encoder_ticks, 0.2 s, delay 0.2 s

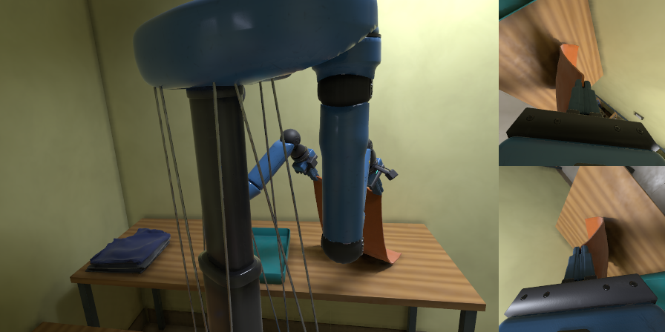R joints -24 -8 140 -13 -96 -72, 440 -112 366, 61 2 -79, -79 0 -61, 3. L joints -16 -11 143 -9 -95 -77, 435 153 366, 61 0 -79, 79 2 61, 3. Torso joints 839. Base. Camera -526 -614 746, 61 75 -25, 76 -64 -7
1778,1952,3644,1899,953,1224,3,1869,1920,3673,1940,967,1170,3,839,0,0,2048

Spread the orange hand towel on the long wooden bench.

1750,1910,3679,1900,903,1248,0,1850,1876,3704,1944,921,1190,0,839,0,0,2048
